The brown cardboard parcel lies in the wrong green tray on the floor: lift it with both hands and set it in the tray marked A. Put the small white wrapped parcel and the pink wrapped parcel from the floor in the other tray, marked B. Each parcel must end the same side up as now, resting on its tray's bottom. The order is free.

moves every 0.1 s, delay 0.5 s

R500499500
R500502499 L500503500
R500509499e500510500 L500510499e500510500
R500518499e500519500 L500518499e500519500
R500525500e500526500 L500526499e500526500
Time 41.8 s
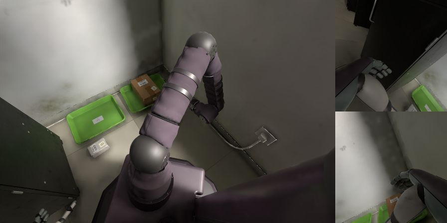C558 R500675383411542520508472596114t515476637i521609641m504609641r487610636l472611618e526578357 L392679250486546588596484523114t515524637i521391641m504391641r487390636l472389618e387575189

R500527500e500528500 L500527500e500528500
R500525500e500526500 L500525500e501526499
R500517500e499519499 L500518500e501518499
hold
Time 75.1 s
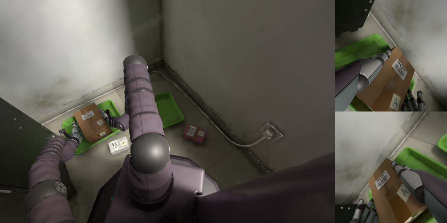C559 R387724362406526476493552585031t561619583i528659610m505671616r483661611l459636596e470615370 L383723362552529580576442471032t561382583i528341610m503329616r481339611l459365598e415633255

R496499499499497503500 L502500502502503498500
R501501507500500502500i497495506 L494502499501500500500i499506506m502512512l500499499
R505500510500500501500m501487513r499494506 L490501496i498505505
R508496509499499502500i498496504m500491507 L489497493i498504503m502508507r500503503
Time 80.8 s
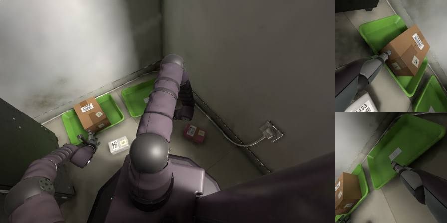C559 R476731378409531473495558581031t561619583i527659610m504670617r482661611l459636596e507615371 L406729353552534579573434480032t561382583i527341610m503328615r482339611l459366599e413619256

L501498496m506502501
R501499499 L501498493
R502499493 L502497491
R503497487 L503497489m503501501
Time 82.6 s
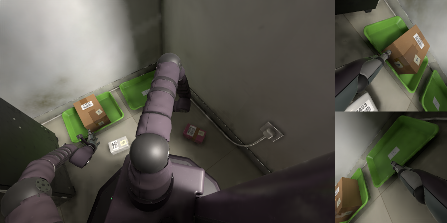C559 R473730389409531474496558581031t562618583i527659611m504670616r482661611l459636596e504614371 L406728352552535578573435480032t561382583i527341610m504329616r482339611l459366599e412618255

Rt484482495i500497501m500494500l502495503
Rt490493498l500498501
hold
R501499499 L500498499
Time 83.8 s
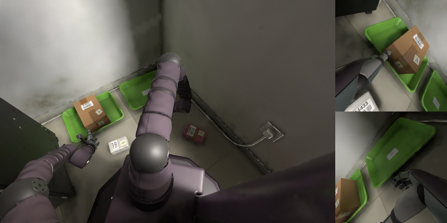C559 R475730389409533477500556583114t515475637i521609640m504609641r488610636l472608620e505613371 L407725350551536578574435481032t561382583i527341610m504329616r482339611l459366599e411615254

R546499494512515486500 L499450458493499504500
R548499491512515486500 L497456461494499503500
R552500485512513486500 L497466468496499502500
R554500480512511486500 L496475476497500502500
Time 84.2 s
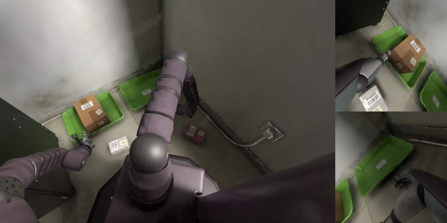C559 R488730390412548495520545587114t515476637i521609640m504609641r488610636l472608620e512607369 L409709340548543577577438487032t561382583i527341610m504329616r482339611l459366599e413591252

R557501474512509487500 L498486486
R559500470512506488500 L499493493
R559501464511504489500
R558500461510501490500
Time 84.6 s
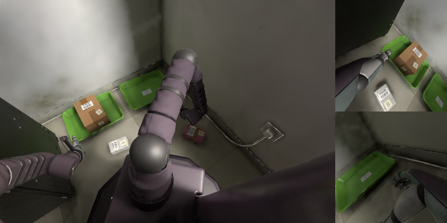C559 R504730390423561518542527587114t515476637i521609640m504609641r488610636l472608620e519605367 L408692326543552574581441494032t561382583i527341610m504329616r482339611l459366599e419569244

R556501457509498492500
R554501456508496493500
R549501456506495494500
R544500459505494495500
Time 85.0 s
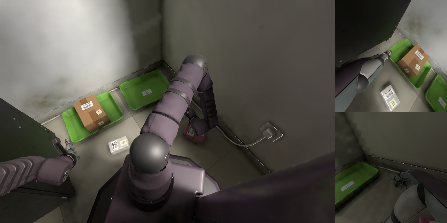C559 R524731383437569536554507584114t515476637i521609640m504609641r488610636l472608620e529610363 L407686320542555573582442496032t561382583i527341610m504329616r482339611l459366599e420562239

R534500466503494497500
R525500474502495498500
R514500485
hold
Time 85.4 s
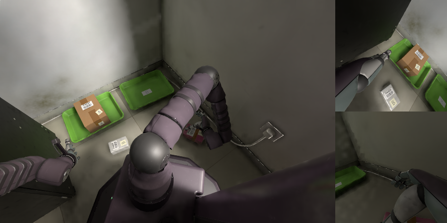C559 R544732369444571543554492584114t515476637i521609640m504609641r488610636l472608620e540618356 L407686320542555573582442496032t561382583i527341610m504329616r482339611l459366599e419562238

hold
hold
hold
hold
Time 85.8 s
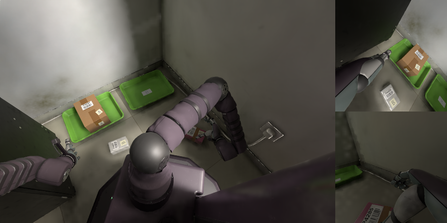C559 R556732357444572542547485587114t515476637i521609640m504609641r488610636l472608620e549624349 L407686320542554573582442496032t561382583i527341610m504329616r482339611l459366599e419562238

hold
hold
L499500500
hold
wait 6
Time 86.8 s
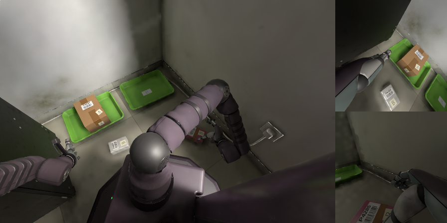C559 R558732355444572542546485587114t515476637i521609640m504609641r488610636l472608620e550625348 L407686320542554573582442496032t561382583i527341610m504329616r482339611l459366599e419562238

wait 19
R495510501
R489522503
R482534505
R479538506
R481535505
R484528504
R491518502
R496510501
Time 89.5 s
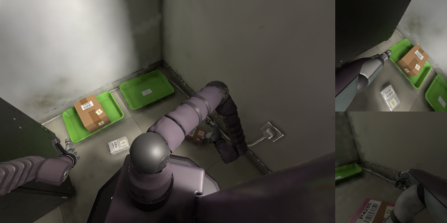C559 R556737356444572542546485587114t515476637i521609640m504609641r488610636l472608620e550627348 L407686320542554573582442496032t561382583i527341610m504329616r482339611l459366599e419562238

Rl500503498
Rl500504498
hold
Rt500506503i500487500m500488500r500487500l500499500
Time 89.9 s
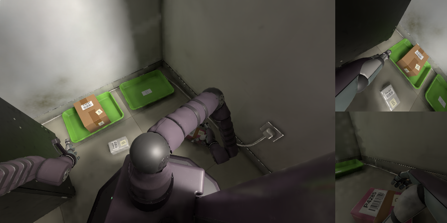C559 R550748357444571542546485587114t515475637i521609640m504609641r488610636l472608620e548637347 L407686320542555573582442496032t561382583i527341610m504329616r482339611l459366599e419562238

Rl500499500
Rt500504502i500488500m500489500r500488500
Ri500488500m500488500r500487500l500502499
Ri500488500m500488500r500488500l500501500
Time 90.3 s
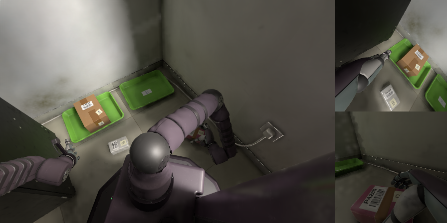C559 R549750358444572542546485587114t515475637i521609640m504609641r488610636l472610619e547639346 L407686320542554573582442496032t561382583i527341610m504329616r482339611l459366599e419562238

Ri500501500m500488500r500488500
Rt500511503i500498500m500500499r500499500l501494503
Rt500529507i499490500m500499499r500499500l500499501
Rt500544506i499479498m500493498r500496500l500495502
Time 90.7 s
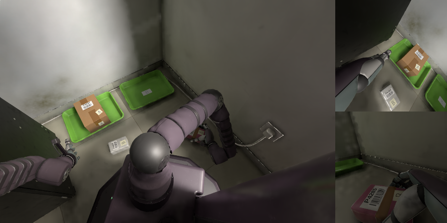C559 R549750358444572542546485587100t516480639i521595640m504596641r488595636l472610618e547639346 L407686320542554573582442496032t561382583i527341610m504329616r482339611l459366599e419562238

Rt500542504i499476497m500487498r500493499l500496502
Ri499473497m500485498
hold
R499498500l501498501
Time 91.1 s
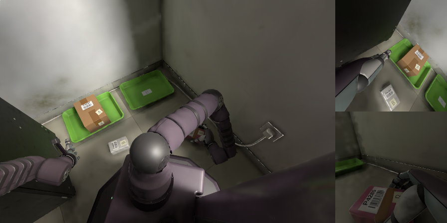C559 R549750358444572542546485587093t516482640i521590641m504589641r488588636l472608620e547639346 L407686320542554573582442496032t561382583i527341610m504329616r482339611l459366599e419562238

R499488500t498536502
R499476500
R500462501
R500455500
R500458500
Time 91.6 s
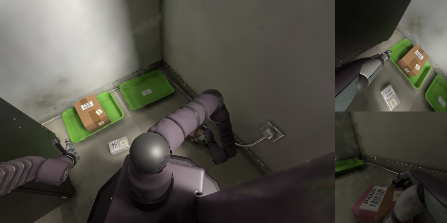C559 R549750358444572542546485587086t516490642i521591641m504591641r487590636l472606621e547639346 L407686320542554573582442496032t561382583i527341610m504329616r482339611l459366599e419562238

R501467500t498535503r501492499
R500480500
hold
hold
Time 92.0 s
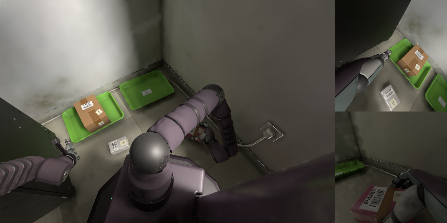C559 R549742358445572542546485587085t516490641i520591641m504590641r487590636l472607620e547633348 L407686320542554573582442496032t561382583i527341610m504329616r482339611l459366599e419562238

hold
Rt497535503
hold
R496499505
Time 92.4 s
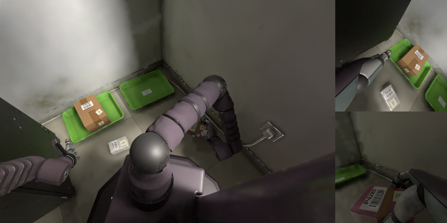C559 R549732358445572542546485587086t516490641i520591641m504590641r487590636l472607620e547623351 L407686320542554573582442496032t561382583i527341610m504329616r482339611l459366599e419562238

R490498515
R480497529e483491514
R472496542e474488520
R466496550e471482522
R463495555e468480523
R461495556 L500500499
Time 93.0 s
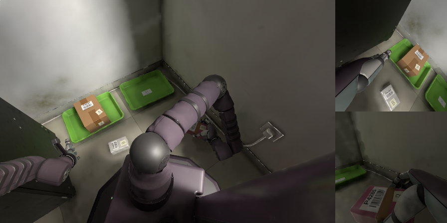C559 R549731358444572542546485587086t515489641i520591641m504590641r487590636l472607620e547622351 L407686320542554573582442496032t561382583i527341610m504329616r482339611l459366599e419562238

R460494557
R460495557
R460495557
R460495557
